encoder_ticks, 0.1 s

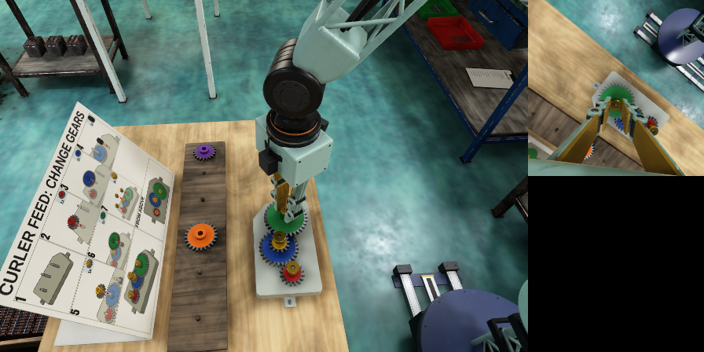R joints 18 40 107 0 32 131, 736 -231 93, 0 0 -100, -51 86 0, 25. Torso joints 160. Base. Camera 808 171 719, -3 -62 -78, -100 6 -1
2254,2506,3270,2048,2418,3541,25,160,0,0,2048

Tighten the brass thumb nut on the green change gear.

2254,2506,3270,2049,2417,3765,22,160,0,0,2048
